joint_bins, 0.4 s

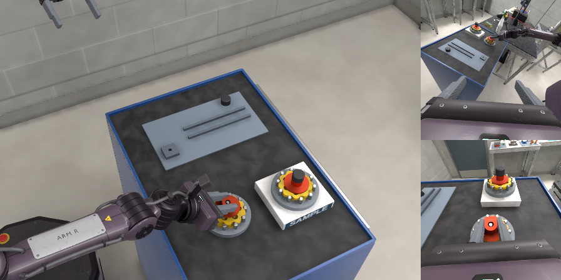R joints 69 81 -83 99 -21 -6 -92, 632 -392 70, 81 18 -56, 22 -98 0, 27. L joints 23 85 5 129 -56 37 -81, 410 161 269, 24 -81 -54, -87 -43 26, 110. Torso joints 774. Base. Camera 375 -960 1055, 22 60 -77, 94 -34 1

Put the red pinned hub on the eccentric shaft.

126 128 127 128 131 128 127 39 128 128 128 128 128 128 128 255 128 128 128 128
